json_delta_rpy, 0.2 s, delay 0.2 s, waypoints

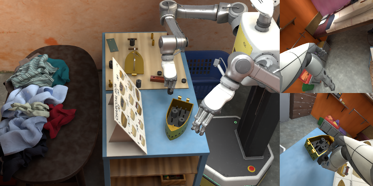R 489 96 134, -1 0 -100, -4 100 0, 11, tips 15 32 134, 17 70 135, 7 48 68, -11 46 60. L 460 603 467, 0 0 -100, -77 -64 0, 104, tips 9 10 133, 25 -112 135, 7 -113 135, -11 -113 131. Base. Camera 797 1433 1446, -8 -70 -71, -100 8 3

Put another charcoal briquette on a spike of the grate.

{"right": {"position": {"x": 2.8, "y": 95.7, "z": -1.2}, "rotation": {"roll": 0.5, "pitch": -0.5, "yaw": 2.8}, "grip": 0.00, "thumb": {"thumb_x": 1.0, "thumb_y": 19.9, "thumb_z": -6.0}, "index": {"index_x": 2.9, "index_y": -18.3, "index_z": -6.0}, "middle": {"middle_x": -0.1, "middle_y": -1.3, "middle_z": 1.5}, "ring": {"ring_x": 0.0, "ring_y": -0.1, "ring_z": 0.3}}, "left": {"position": {"x": 0.0, "y": -0.2, "z": 0.1}, "rotation": {"roll": 0.0, "pitch": 0.0, "yaw": -0.3}}, "base": {"forward": 0.0, "left": -0.1, "turn_left": 0.0}}
